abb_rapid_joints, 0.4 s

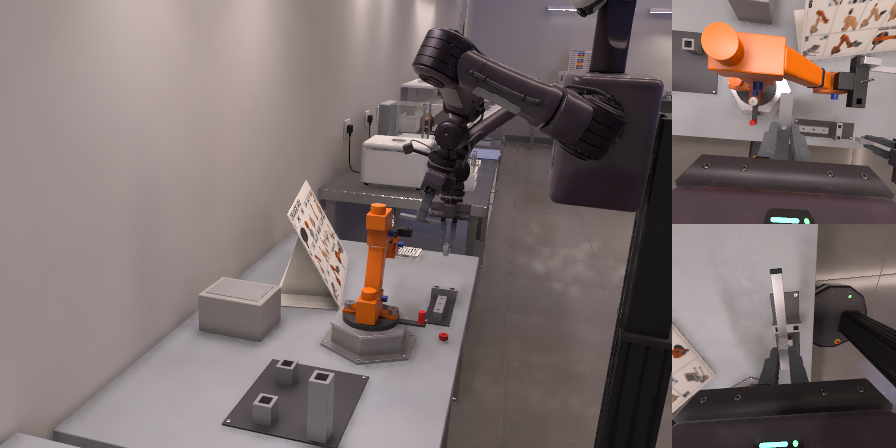R joints 92 58 -119 113 -58 -3 46, 398 -222 969, -1 16 -99, -100 -9 0, 13. L joints 114 14 -111 116 -71 -1 15, 421 23 1112, 26 3 -96, 9 -100 -1, 17. Torso joints 879. Base. Camera 98 1473 1525, 34 -90 -29, -93 -36 4
T_ROB_R: MoveAbsJ [91.8,58.4,-118.7,113.0,-57.5,-3.4,45.9], vmax, fine, tool0;
T_ROB_R: g_MoveTo 12.9;
T_ROB_L: MoveAbsJ [113.9,14.4,-111.2,116.2,-70.9,-0.6,15.0], vmax, fine, tool0;
T_ROB_L: g_MoveTo 16.9;
Set_torso [878.6];
Set_base [0.0,0.0,0.0];

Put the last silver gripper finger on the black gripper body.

T_ROB_R: MoveAbsJ [99.4,54.8,-114.8,111.6,-65.6,4.2,50.2], vmax, fine, tool0;
T_ROB_R: g_MoveTo 0.0;
T_ROB_L: MoveAbsJ [114.0,14.4,-111.2,116.2,-70.9,-0.5,15.0], vmax, fine, tool0;
T_ROB_L: g_MoveTo 0.3;
Set_torso [877.7];
